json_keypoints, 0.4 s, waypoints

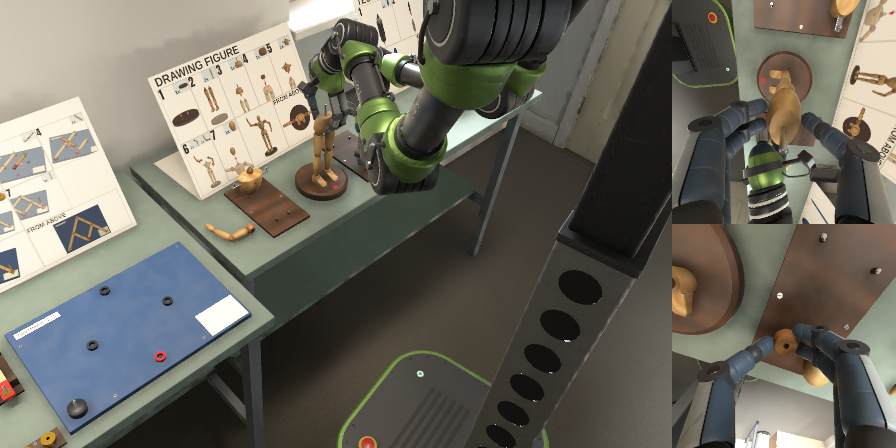R 492 -249 39, 0 0 -100, 33 -94 0, 19, tips 0 -18 145, 12 17 146, -12 19 146. L 531 -128 192, -1 0 -100, 99 -17 -1, 36, tips 0 27 145, 12 -26 147, -12 -26 147. Base. Camera -132 820 990, 39 -60 -70, -81 -59 6
{"right": {"points": [491.4, -249.7, 159.0, 485.4, -231.0, 39.0, 498.4, -267.9, 38.9], "thumb": [0.0, -18.4, 144.6], "index": [11.5, 17.3, 146.2], "middle": [-11.5, 18.5, 146.1]}, "left": {"points": [532.5, -128.3, 312.1, 559.0, -133.0, 191.8, 503.6, -123.3, 192.4], "thumb": [0.0, 27.3, 144.9], "index": [11.5, -25.9, 146.7], "middle": [-11.5, -26.3, 146.8]}, "base": [0.0, 0.0, 0.000]}

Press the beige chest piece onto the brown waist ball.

{"right": {"points": [488.9, -204.6, 246.0, 486.5, -193.8, 125.9, 490.8, -217.3, 126.1], "thumb": [0.0, -2.4, 138.6], "index": [11.5, 4.3, 141.2], "middle": [-11.5, 4.5, 141.1]}, "left": {"points": [545.4, -91.1, 330.4, 580.2, -97.4, 210.1, 508.4, -84.9, 210.8], "thumb": [0.0, 35.9, 146.0], "index": [11.5, -34.9, 146.8], "middle": [-11.5, -35.6, 146.9]}, "base": [0.0, 0.1, 0.000]}
